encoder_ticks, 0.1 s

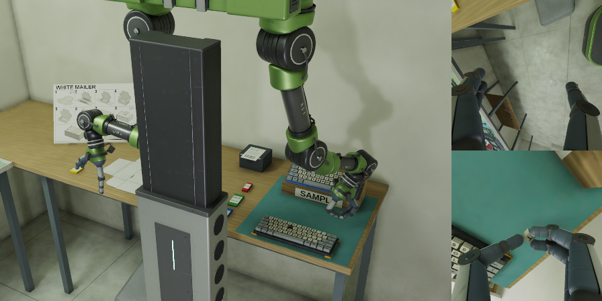R joints 24 12 59 14 -107 21, 427 -348 845, 2 -2 -100, 70 -71 3, 9, tips 0 -13 129, 12 13 131, -12 12 131. L joints 92 -14 112 -13 -115 -18, 46 524 977, -4 36 -93, -27 -90 -33, 126, tips 0 75 145, 12 -74 147, -12 -74 147. Torso joints 833. Base. Camera -1126 -686 1933, 78 42 -47, 47 -88 0
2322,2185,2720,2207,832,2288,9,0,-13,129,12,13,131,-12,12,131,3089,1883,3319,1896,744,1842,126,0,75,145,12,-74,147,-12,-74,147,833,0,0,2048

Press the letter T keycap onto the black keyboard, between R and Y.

2259,2119,2807,2113,793,2142,0,0,-11,128,12,10,129,-12,10,130,3089,1883,3319,1896,744,1842,126,0,75,145,12,-74,147,-12,-74,147,833,0,0,2048
